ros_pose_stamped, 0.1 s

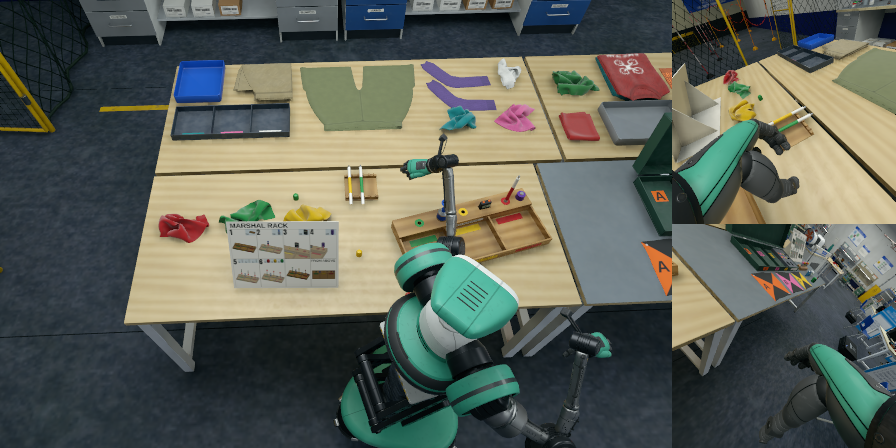R 451 -168 256, 0 0 -100, 100 0 0, 96, tips 15 -12 123, 21 106 124, 4 106 125, -13 107 122, -28 104 102. L 242 701 211, 16 35 -92, 92 -39 1, 41, tips 15 -19 125, 24 -74 125, 7 -75 125, -10 -41 66, -22 -39 60. Base. Camera -443 -362 1725, 17 51 -84, 95 -31 0
right_pose: {position: {x: 0.4512, y: -0.1681, z: 0.2558}, orientation: {x: -0.707, y: -0.707, z: 0.000, w: 0.000}}
right_gripper: {position: 0.0960}
right_thumb: {thumb_x: 0.0149, thumb_y: -0.0120, thumb_z: 0.1231}
right_index: {index_x: 0.0211, index_y: 0.1056, index_z: 0.1242}
right_middle: {middle_x: 0.0039, middle_y: 0.1062, middle_z: 0.1253}
right_ring: {ring_x: -0.0125, ring_y: 0.1067, ring_z: 0.1216}
right_little: {little_x: -0.0282, little_y: 0.1044, little_z: 0.1022}
left_pose: {position: {x: 0.2423, y: 0.7014, z: 0.2106}, orientation: {x: -0.818, y: -0.541, z: -0.165, w: 0.103}}
left_gripper: {position: 0.0405}
left_thumb: {thumb_x: 0.0149, thumb_y: -0.0189, thumb_z: 0.1246}
left_index: {index_x: 0.0236, index_y: -0.0742, index_z: 0.1255}
left_middle: {middle_x: 0.0066, middle_y: -0.0747, middle_z: 0.1253}
left_ring: {ring_x: -0.0097, ring_y: -0.0407, ring_z: 0.0655}
left_little: {little_x: -0.0215, little_y: -0.0389, little_z: 0.0598}
base: {forward: 0.0000, left: 0.0000, turn_left: 0.000}

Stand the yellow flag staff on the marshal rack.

right_pose: {position: {x: 0.4508, y: -0.1678, z: 0.2562}, orientation: {x: -0.707, y: -0.707, z: 0.000, w: 0.000}}
left_pose: {position: {x: 0.2009, y: 0.7277, z: 0.1938}, orientation: {x: -0.819, y: -0.551, z: -0.132, w: 0.089}}
left_gripper: {position: 0.0384}
left_thumb: {thumb_x: 0.0149, thumb_y: -0.0203, thumb_z: 0.1243}
left_index: {index_x: 0.0236, index_y: -0.0727, index_z: 0.1255}
left_middle: {middle_x: 0.0066, middle_y: -0.0742, middle_z: 0.1253}
left_little: {little_x: -0.0207, little_y: -0.0389, little_z: 0.0599}
